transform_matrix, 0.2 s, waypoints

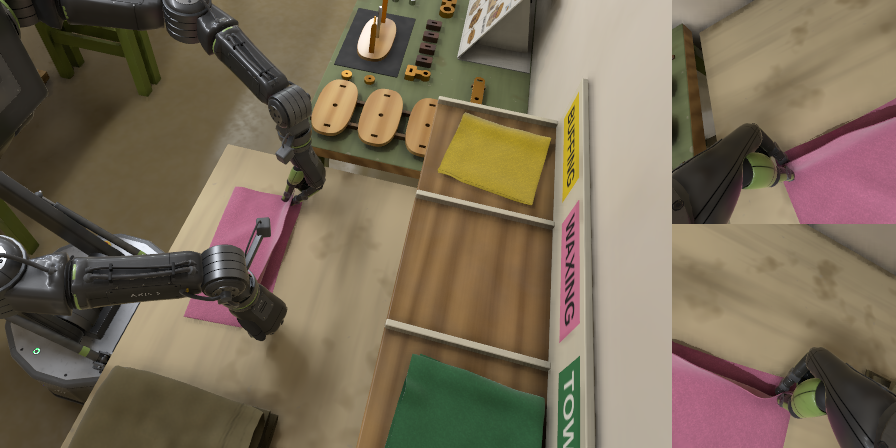R 622 -129 25, -44 22 -87, 88 -9 -47, 0, tips 9 41 124, 18 49 125, 7 45 62, -10 43 56, -22 42 51. L 605 138 24, -44 -22 -87, -88 -9 47, 0, tips 14 -39 126, 17 -54 126, 7 -45 63, -10 -43 56, -22 -42 51. Base. Camera 846 -497 896, -12 56 -82, 96 26 4
right matrix: 0.185 0.877 -0.443 0.622 0.971 -0.093 0.222 -0.129 0.154 -0.472 -0.868 0.025; gripper: 0.000; thumb: 0.009 0.041 0.124; index: 0.018 0.049 0.125; middle: 0.007 0.045 0.062; ring: -0.010 0.043 0.056; little: -0.022 0.042 0.051
left matrix: 0.184 -0.878 -0.442 0.605 -0.972 -0.094 -0.216 0.138 0.148 0.469 -0.871 0.024; gripper: 0.000; thumb: 0.014 -0.039 0.126; index: 0.017 -0.054 0.126; middle: 0.007 -0.045 0.063; ring: -0.010 -0.043 0.056; little: -0.022 -0.042 0.051
base: 0.000 0.000 0.000

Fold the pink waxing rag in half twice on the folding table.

right matrix: 0.185 0.877 -0.443 0.622 0.971 -0.093 0.222 -0.129 0.154 -0.471 -0.868 0.025; thumb: 0.016 0.053 0.121; index: 0.019 0.040 0.121
left matrix: 0.184 -0.878 -0.442 0.604 -0.972 -0.094 -0.216 0.137 0.148 0.469 -0.871 0.025; thumb: 0.016 -0.057 0.121; index: 0.019 -0.038 0.120
